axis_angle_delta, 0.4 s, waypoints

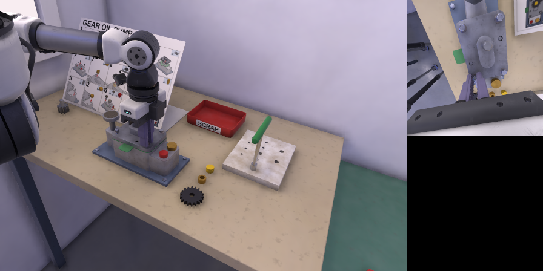R 560 20 102, 0 -1 -100, 100 0 0, 9. Base. Camera 124 -336 517, 74 34 -58, 46 -88 7

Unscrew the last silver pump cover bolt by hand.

position: 0.0 0.0 0.2; rotation: 0.06 0.27 -0.96 0.3; gripper: 0.8
base: 0.0 0.0 0.0
